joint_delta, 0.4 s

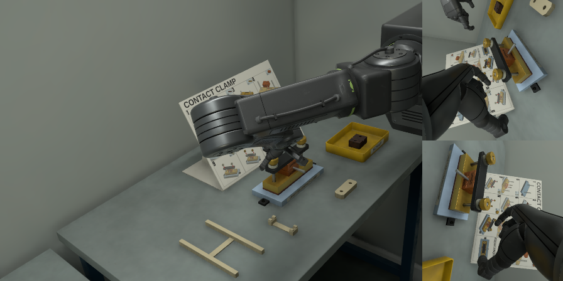R joints 28 52 -63 137 6 -75 15, 414 -152 169, 40 -39 -83, 65 76 -4, 41, tips 12 3 97, 12 76 98, 5 37 62, -9 34 53, -18 33 48. L joints 87 58 -125 134 7 -42 31, 418 142 170, 53 18 -83, -28 96 3, 40, tips 13 -4 98, 12 -76 99, 5 -36 62, -8 -34 54, -18 -33 48. Torso joints 871. Base. Camera -260 971 832, 64 -60 -48, -72 -68 -11

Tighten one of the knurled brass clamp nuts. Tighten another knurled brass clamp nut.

R455721556536702689527500t500500500i500500501m500500500r500500502l500500502 L478637523554622431561501i500500500m500500500r500500502l500500501 T501 B500500500
